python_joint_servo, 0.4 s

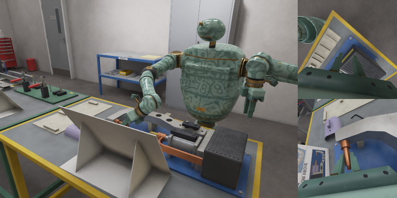R joints 91 6 -98 50 95 -127 -1, 648 -216 73, 18 -69 -70, -98 -9 -17, 17. L joints 104 65 -80 118 145 -128 40, 423 300 205, 0 0 -100, 87 50 0, 30. Torso joints 284. Base. Camera 1274 388 545, -76 -54 -36, -59 81 2
right.servo_j([1.590, 0.113, -1.708, 0.878, 1.655, -2.217, -0.018])
right.gripper.move(0.017)
left.servo_j([1.824, 1.133, -1.390, 2.068, 2.525, -2.231, 0.704])
left.gripper.move(0.030)
torso.move(0.284)
base.move(0.000, 0.000, 0.000)

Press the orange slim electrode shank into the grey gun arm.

right.servo_j([1.587, 0.104, -1.708, 0.866, 1.651, -2.215, -0.023])
right.gripper.move(0.038)
left.servo_j([1.823, 1.133, -1.389, 2.066, 2.525, -2.231, 0.703])
base.move(0.000, 0.000, -0.001)
